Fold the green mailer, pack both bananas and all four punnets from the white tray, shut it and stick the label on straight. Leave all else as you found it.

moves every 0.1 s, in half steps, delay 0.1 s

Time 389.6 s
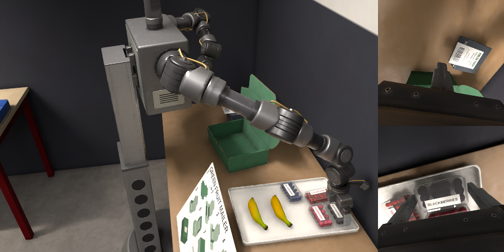C533 R625754477517598501509500400110e562649479 L515719652520598505594480526000e500626705

hold
hold
hold
R498500499500500500487
hold
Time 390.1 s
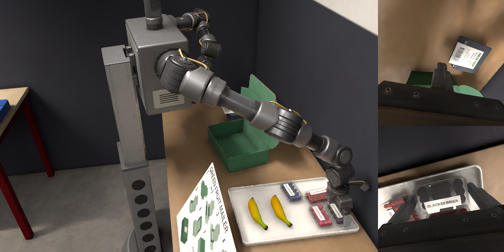C533 R625755477517598501509500400110e561651480 L515719652520598505594480526000e500626705

hold
hold
hold
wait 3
R500494500
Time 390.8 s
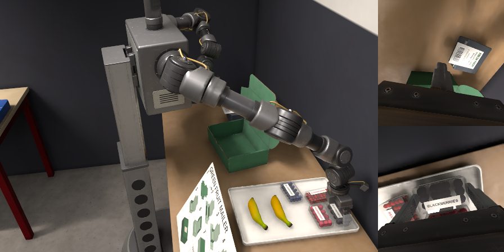C533 R625755477517598501509500400101e561651480 L515719652520598505594480526000e500626705

R502484501
R500466500
R499446502
R491428508502486501500
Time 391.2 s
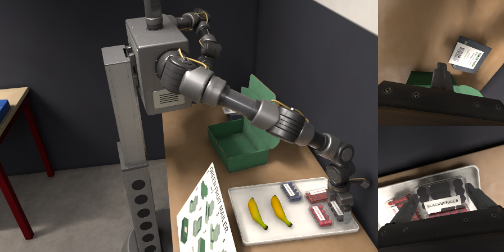C533 R625749477518598501509499400101e562644473 L515719652520598505594480526000e500626705

R474416528502462501500e500416433
R458416543500444500500
R446428552499438502500
R444448555500438503500
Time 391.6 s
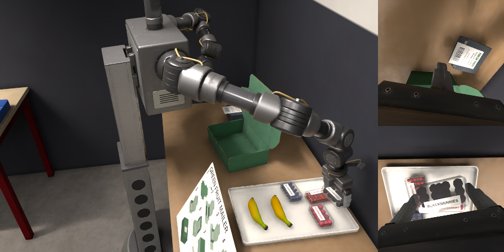C533 R619734484517598506537499407101e561631463 L515719652520598505594480526000e500626705

R444468555500438503500
R442484554502438501500
R438492553502438501500
R434494555502440501500e503482500
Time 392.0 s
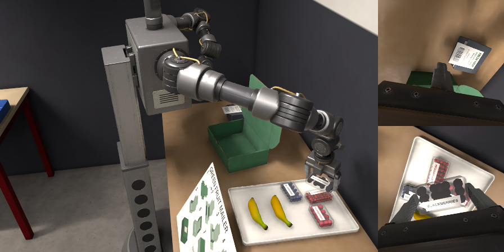C533 R607728495512599512573500432101e559624456 L515719652520598505594480526000e500626705

R435494556502440501500e505484504
R435496556500438500500e509488512
R435498556500438500500
R437496558502438501500
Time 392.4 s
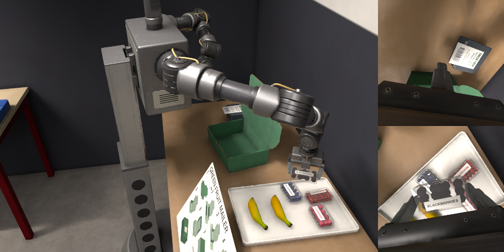C533 R592727508505598517597499476101e560620457 L515719652520598505594480526000e500626705

R435498554500440503500
R435496554499440502500e512506521
R434496555500440500500e512512524
R434498555500440500500e516504532
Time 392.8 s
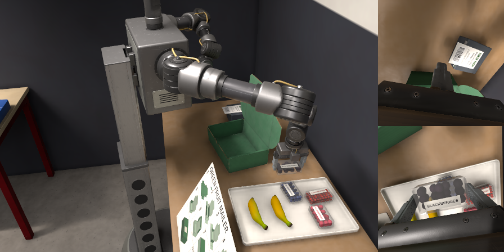C533 R580727518497599517599500514101e562620461 L515719652520598505594480526000e500626705

R436496555502440501500
R436498552502440501500
R436498552500438500500
R436498552500438500500
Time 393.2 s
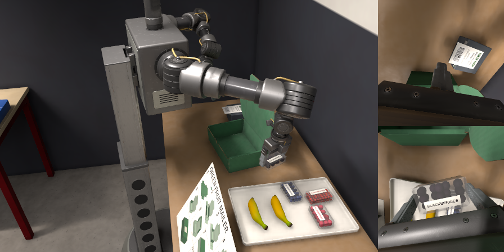C533 R565727530490598514580500560101e566621471 L515719652520598505594480526000e500626705

R438496553499440502500
R442496551499442502500
R446496552500440500500e520494577
R446496555502438501500e517494588
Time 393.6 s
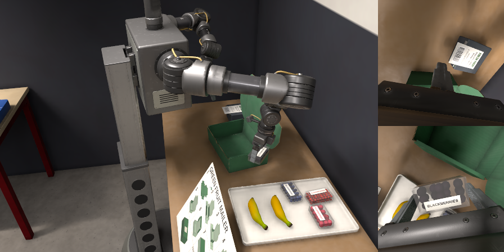C533 R554726540485598509552501585101e570621482 L515719652520598505594480526000e500626705

R443496562500440500500
R443498570500440500500
R448498576500440500500
R455500576500440500500
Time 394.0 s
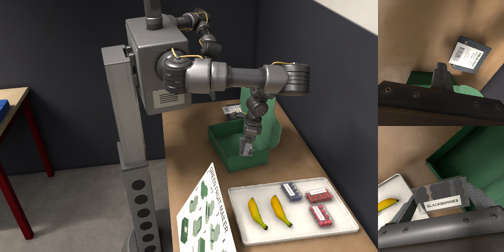C533 R542726553482598501510500600101e573621503 L515719652520598505594480526000e500626705

R462504574500440500500
R468514569502454501500e482508601
R474526568502476501500
R482526551
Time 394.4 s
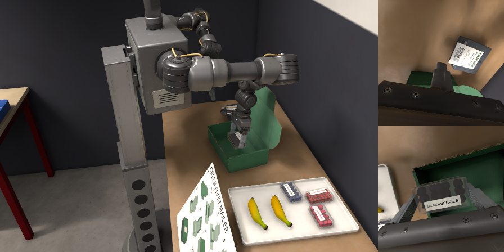C533 R535728568483598495473500596101e570622526 L515719653520598505594480526000e500626705

R491514526
hold
hold
hold
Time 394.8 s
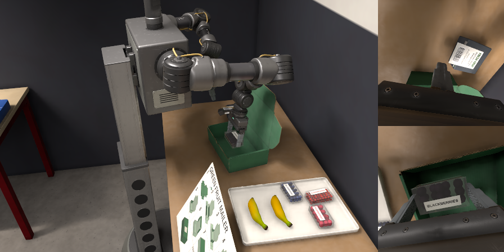C533 R533731573483598495472500596101e568626533 L515719652520598505594480526000e500626705

hold
R498534499
R498570496
R498590496501498498500e482586494
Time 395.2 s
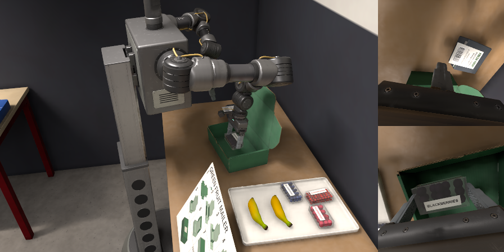C533 R533735573482598495472500596101e567628533 L515719653520598505594480526000e500626705

R501584496e480582493
R498566496
R498544499
R499532502
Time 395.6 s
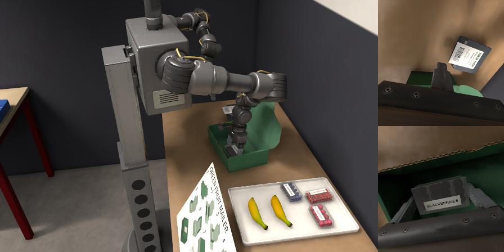C533 R532751572483598495471500596101e564643532 L515719652520598505594480526000e500626705

R500526500e490528497
R500516500
hold
hold
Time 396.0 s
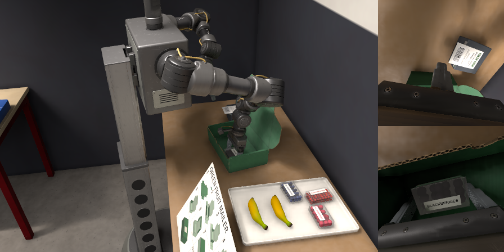C533 R532756572483598495471500596101e562648532 L515719652520598505594480526000e500626705

hold
R500500500498500499514
hold
hold
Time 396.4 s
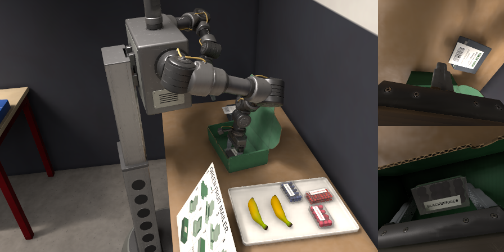C533 R532756573484599495471500596110e562648532 L515719652520598505594480526000e500626705

hold
R498496499
R498474499
R500448500500502500500
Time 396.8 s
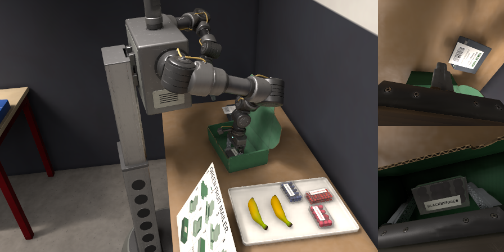C533 R532755572484599495471500596110e562648532 L515719652520598505594480526000e500626705

R500422503500510500500
R499408502498518499500
R505402494498524499500
R511406478498530499500
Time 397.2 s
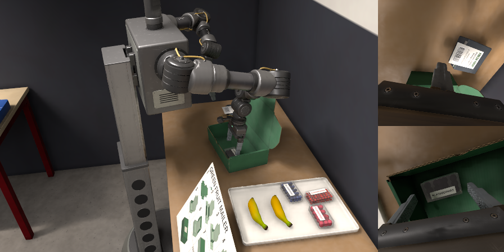C533 R533736572484599496482501598110e567635528 L515719652520598505594480526000e500626705

R531436446497540498500e526450429
R549472414495548496500e522468401
R560492393495552496500e515482376
R564498388498550496500e506486369
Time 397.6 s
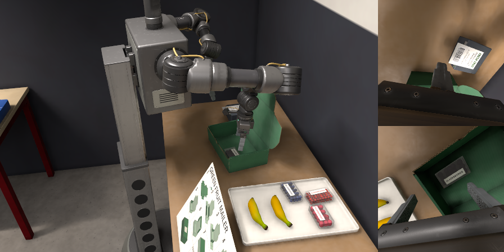C533 R542727557486599499514503599110e572628509 L515719653520598505594480526000e500626705

R564500388496550495500
R564500391496550495500
R565500394496550495500
R569502394496550495500
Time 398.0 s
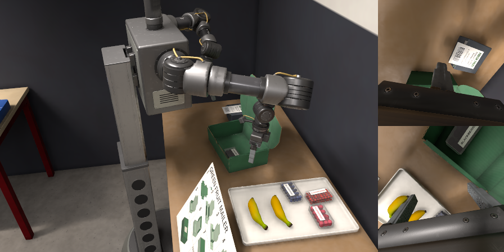C533 R554727537489599501545504589110e571626489 L515719652520598505594480526000e500626705

R575502396496550495500e470484403
R580502400496550495500e471480418
R584502405496550495500
R583502410495550496500
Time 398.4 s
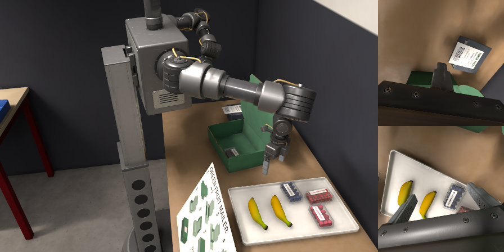C533 R572728513494600502577503564110e563622464 L515719652520598505594480526000e500626705

R588500409496550495500
R591502408496550495500
R591510408496552495500
R586520412496550495500
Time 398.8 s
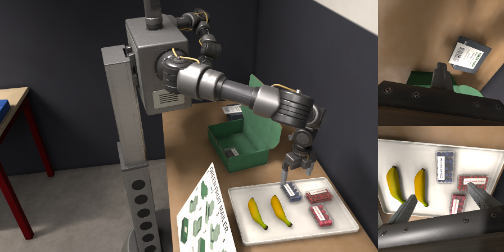C533 R588728497497600502593502536110e560622458 L515719652520598505594480526000e500626705

R573530422496536495500e501520506
R562538434498520496500e507522518
R549546444497508498500
R539548452
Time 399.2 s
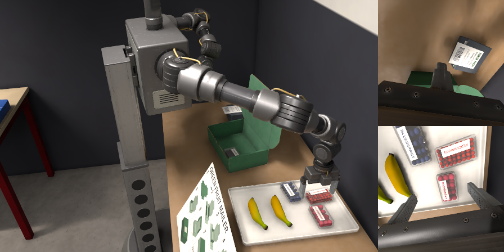C533 R604736480499600500599501513110e560628460 L515719652520598505594480526000e500626705

R522532471
R509512492501498498500
hold
hold
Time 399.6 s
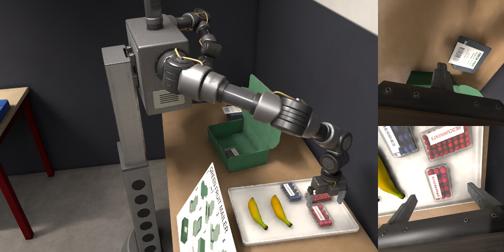C533 R607740476500600500599500513110e561631463 L515719652520598505594480526000e500626705

hold
hold
R499526502500500500466
R499550502
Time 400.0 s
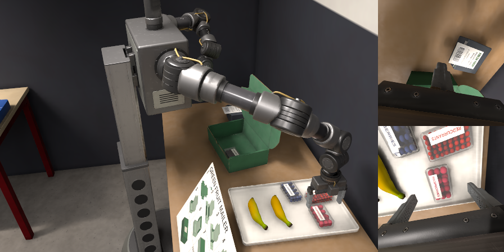C533 R607742476500600500599500513110e561633463 L515719652520598505594480526000e500626705

R499550502
R500536500
R500530500
R500528500
